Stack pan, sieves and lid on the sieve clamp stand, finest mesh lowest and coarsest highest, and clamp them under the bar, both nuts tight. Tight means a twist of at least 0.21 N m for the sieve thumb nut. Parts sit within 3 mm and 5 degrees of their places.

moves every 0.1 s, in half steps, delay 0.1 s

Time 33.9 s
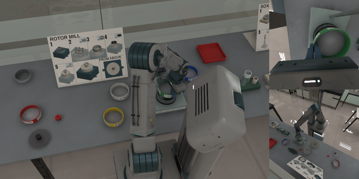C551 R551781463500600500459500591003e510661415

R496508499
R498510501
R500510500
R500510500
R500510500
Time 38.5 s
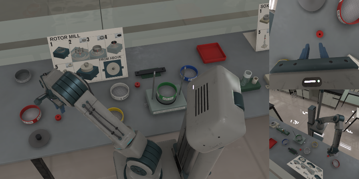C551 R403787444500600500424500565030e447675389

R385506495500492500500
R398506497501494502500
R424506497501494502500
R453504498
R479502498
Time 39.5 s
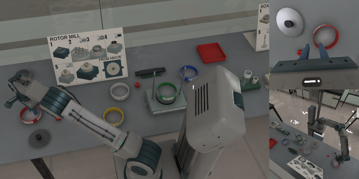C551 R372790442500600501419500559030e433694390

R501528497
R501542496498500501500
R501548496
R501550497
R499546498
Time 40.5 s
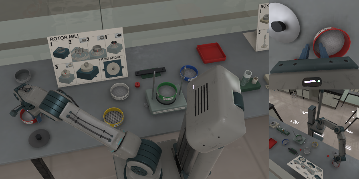C551 R372806442500600500419500559030e429702392

R500500500501500502470
hold
hold
hold
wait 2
R504478499499500498500
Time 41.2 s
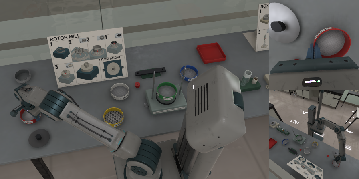C551 R372806442499600500419499559002e430702392

R511454501499498498500
R537432503
R567426506500496500500
R595432508500494500500
R612446508499492498500
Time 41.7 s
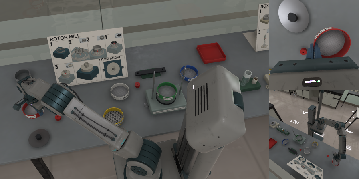C551 R385790443500600500417500556002e438685390

R619460510499492498500e568422503
R623468511499492498500
R625476511500492500500
R627480510500494500500
R626482508499494498500
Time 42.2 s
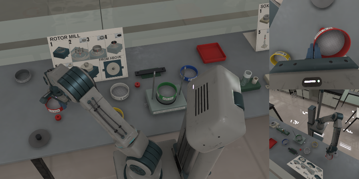C551 R415783446500600500414500551002e454669390

R626482508499494498500
R625484511500494500500
R627486510500494500500
R626488508499494498500
R626488506499494498500
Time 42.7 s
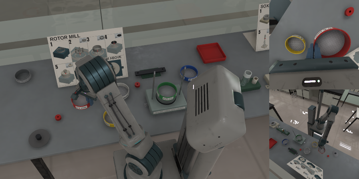C551 R449778449500600500411500546002e472658391

R626488506500494500500
R627486504
R626486502500496500500
R626488500499496498500
R625488498499496498500
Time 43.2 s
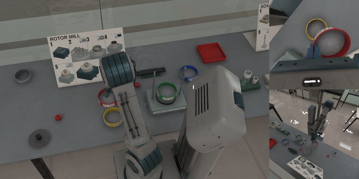C551 R484775450500600500409500541002e488651390

R625488496
R626488493
R625488490
R621488485500504500500
R612488483502508499500
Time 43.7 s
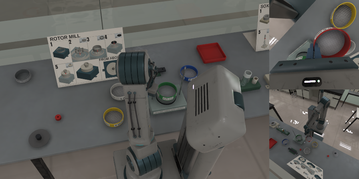C551 R517772448500600499408500540002e501649390

R598490485501512497500
R584492488499516498500e528500504
R576492495500522500500
R570492503500528500500
R557496513500532500500
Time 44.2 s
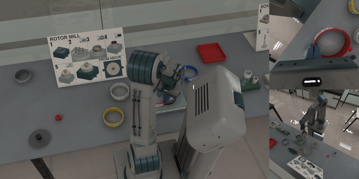C551 R542769445500600500416500554002e509649391

R541500525500534500500
R530502535500536500500
R522506543500538500500
R515512554500542500500
R508514558502542499500
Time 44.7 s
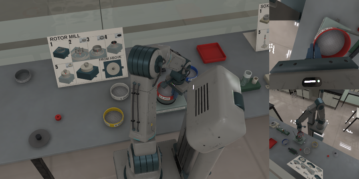C551 R552770454500600499439500579002e510653401

R501512550502534499500
R499508536500524500500
R500504519500512500500
hold
hold
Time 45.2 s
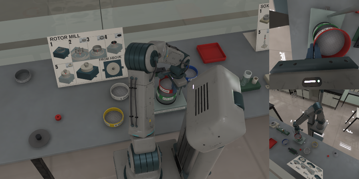C551 R552773464500600499459501591002e507659411

hold
hold
R497502497
R496506495
R494506495
R494506495
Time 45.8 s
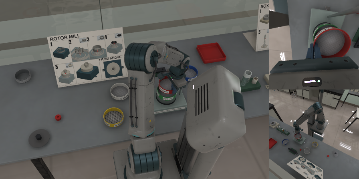C551 R552773464500600500459500591002e507659411

R495508497
R497508497
R497510497
R497510499
R499510498
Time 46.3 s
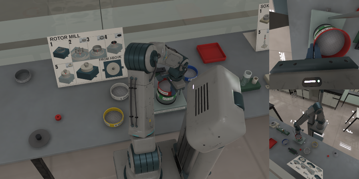C551 R551776463500600500459500591002e507659412

R500510500
R500510500
R500508500
R500508500
R500508500
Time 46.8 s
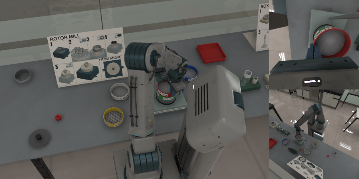C551 R550778463500600500459500591002e507660413

R500506500
R500502500500500500522
hold
hold
hold
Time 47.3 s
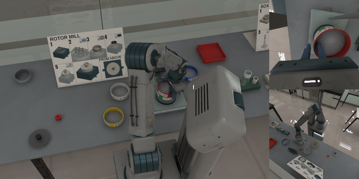C551 R550780463500600500459500591024e508661414

hold
hold
R500480500
R499462498
R496456495
R493464490
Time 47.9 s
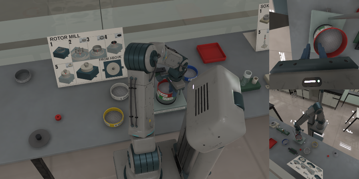C551 R550773462500600500459500591024e507658410

R484478482500498500500
R474492472500494500500
R463500463500492500500
R455504458500492500504
R449508458500492500500
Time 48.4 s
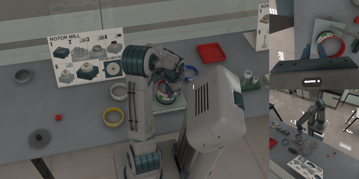C551 R542771454500600500454500589026e504653400

R444512463500492500500
R443516478500494500500
R441518494
R438520509
R435522521
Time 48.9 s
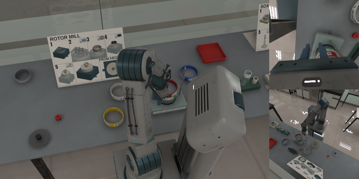C551 R527775450501600501451500587028e500651396

R433524534498502501504
R432524543500504500500
R430524550500504500500
R430522552501506502500
R422526558501506502500
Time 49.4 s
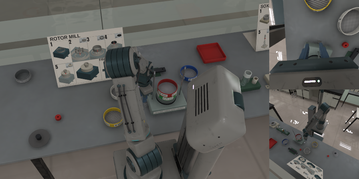C551 R508781461500600500454500589032e489658404

R414530565500508500500
R414532565500508500503
R424528558501506502500
R448518542503504501495
R467510527
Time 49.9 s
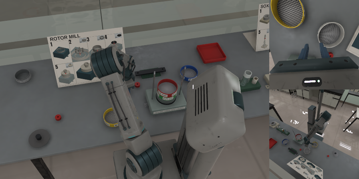C551 R489789476500600500459501591035e478667413

R483504514500502500500
R495502506500502500505
hold
hold
hold
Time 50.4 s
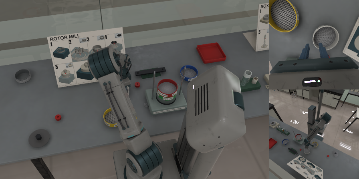C551 R485790478500600500460500592030e475670415

hold
R501512497
R501528496500498500500
R501542496
R501548496
R501548496
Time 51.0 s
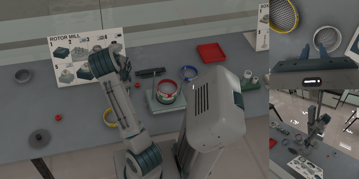C551 R486796477500600500459500591030e474674419

R500544500501500502500
R500534500
R500524500
R500512500
hold
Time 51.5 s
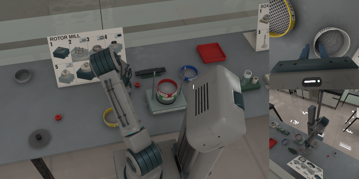C551 R486806477500600500459500591030e474678423

hold
R499500498500500500470
hold
hold
hold
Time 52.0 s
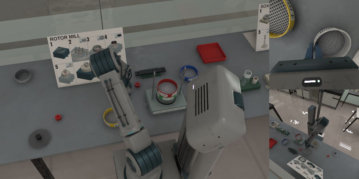C551 R486806477500600500459500591002e474678423

hold
hold
R503474501
R510448505499498498500
R535430518499494498500
R563424532500492500500
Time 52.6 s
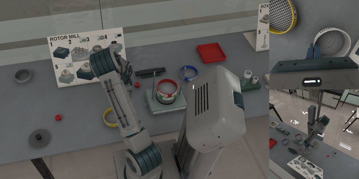C551 R487799478500600500458500591002e475676421

R587424544500490500500
R599428546500488500500
R597438541500488500500
R589444535502490499500
R579448523502492499500
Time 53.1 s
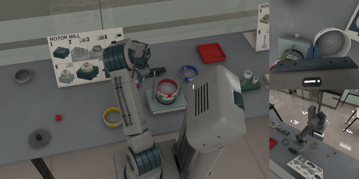C551 R511780489500600500449500586002e487670421

R572452509
R569458493
R566460477500502500500
R563462459500506500500e535470470
R565466446500510500500
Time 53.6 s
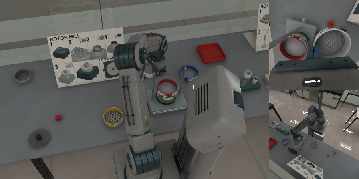C551 R532767487500600500448500586002e499664417

R565476435500512500500
R562486430500512500500
R557498429500510500500
R552508431498508501500
R539512445498506501500
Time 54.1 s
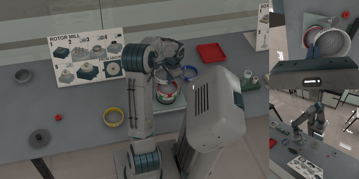C551 R547764470500600501456500590002e505658409

R526510462500506500500
R515506481
hold
R500500500
hold
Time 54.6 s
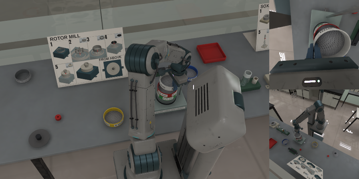C551 R552766463500600500459500591002e508656407

hold
hold
R498502501
R496504499
R493506498
R492508496
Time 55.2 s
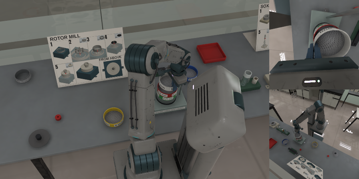C551 R551767463500600500459500591002e508656407

R495510497
R495510497
R497510499
R500510500
R500510500
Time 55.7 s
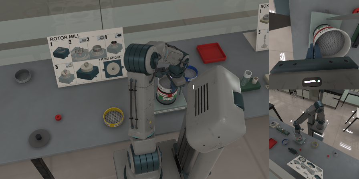C551 R550769463500600500459500591002e507657407

R500510500
R500510500
R500510500
R500508500
hold
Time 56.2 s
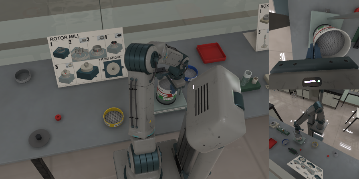C551 R550772463500600500459500591002e507658409

R500502500500500500522
hold
hold
hold
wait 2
R500478500
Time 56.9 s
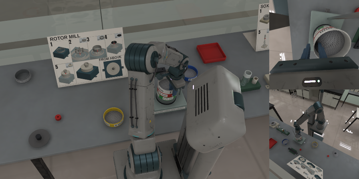C551 R550773463500600500459500591024e507658410

R499456498
R499452492
R503464484499500498503
R507478468
R510488453500498500503
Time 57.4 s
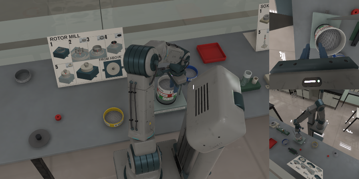C551 R551764460501600500459500591027e507655403

R510492451
R509494457
R505496475
hold
hold
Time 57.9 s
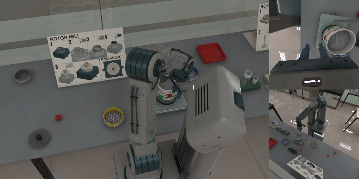C551 R553762450500600500459500591030e509650395

hold
B499500500
B491500499
B477500498
B462500497
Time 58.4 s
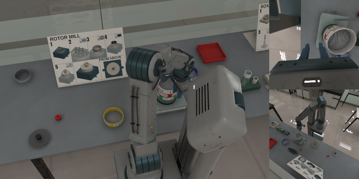C551 R555762451501600500459500591030e510650395

B451500496
B445500495
B445500495
B451500495
B463500496
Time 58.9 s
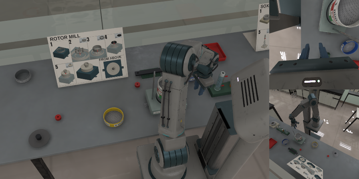C551 R586762457500600500460500592030e540650402

B478500498
hold
hold
hold
hold
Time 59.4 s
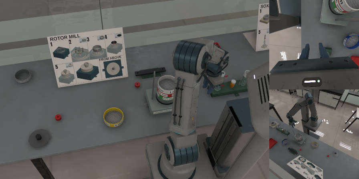C551 R591762458500600500460500592030e546650403

hold
hold
R499502523500504500500
R497504551500508500500
R496508585500512500500
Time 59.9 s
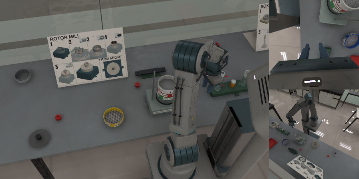C551 R591762461500600500462500593030e546651405

R494510607500516500500
R496514606500516500500
R494518594500512500500
R496526579
R500538571503498501500
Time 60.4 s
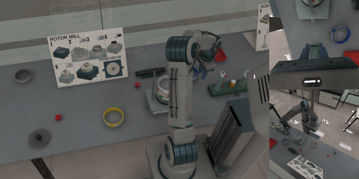C551 R589767489500600499474501596030e542665428

R502556573503492501500
R501568575502488499500
R499574576502484499500
R500572571502484499500
R501558554502488499500
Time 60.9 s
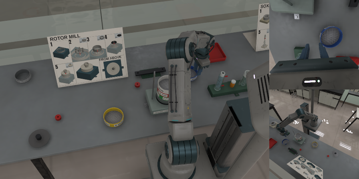C551 R589783507500600500464500593030e545679441

R501538535502492499500
R501516516502494499500
R502504506
R500500500
hold
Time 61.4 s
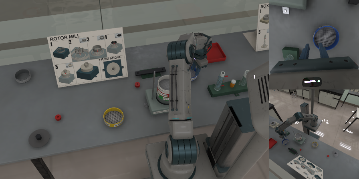C551 R589790514500600500459500591030e548688448

R500500500
R502512499
R501528497
R499542498
R499548498
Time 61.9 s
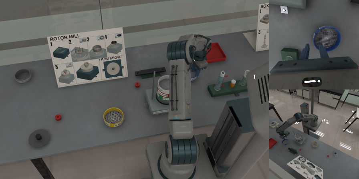C551 R589794513500600500459500591030e548690449

R499548498500502500500
R500544500
R500536500
R500524500
hold
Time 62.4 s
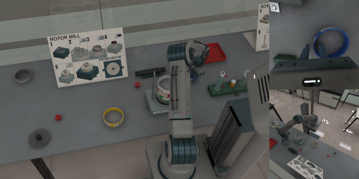C551 R589806513500600500460500592030e549697453

R500502500
R500500500500500500470
hold
hold
hold
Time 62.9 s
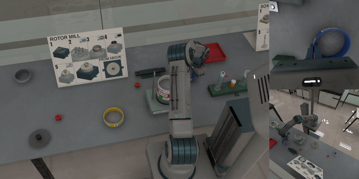C551 R589806513500600500460500592003e549697453

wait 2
R497478499501500502500
R494452495
R481424487500496500500
R466408477500494500500
R452400467500492500500
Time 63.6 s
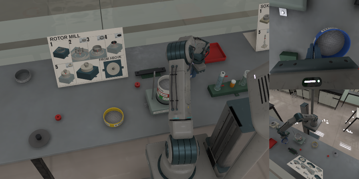C551 R585792511500600501458499591003e545686447

R441400460498490501500
R436400457498490501500
R434402456498490501500
R437410455498490501500
R442422456500492500500
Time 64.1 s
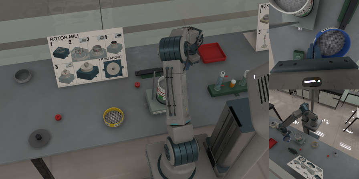C551 R570767501499600500450499587003e537670432

R448442456
R454460454498498501500
R456476449498498501500
R458488442
R464498432500504500500
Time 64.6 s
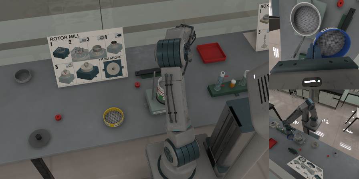C551 R557755488499600500447500585003e532657414

R469504424500508500500
R481510422500512500500
R495514424498514501500
R501514439498514501500
R506512458500510500500
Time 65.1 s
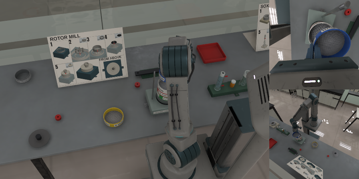C551 R552758467499600500456500590003e534649398

R503506478500506500500
hold
hold
hold
R498500501
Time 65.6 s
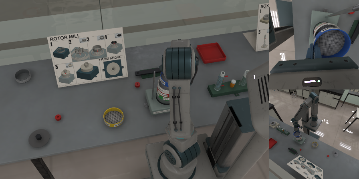C551 R552759463499600500459500591003e536648394

R494504500
R491506499
R491508497
R493508498
R496510499
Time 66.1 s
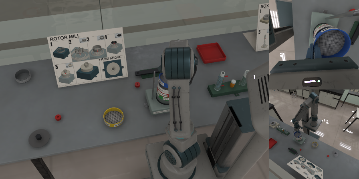C551 R551761463499600500459500591003e535648395

R496510499
R497510499
R500510500
R500512500
R500512500
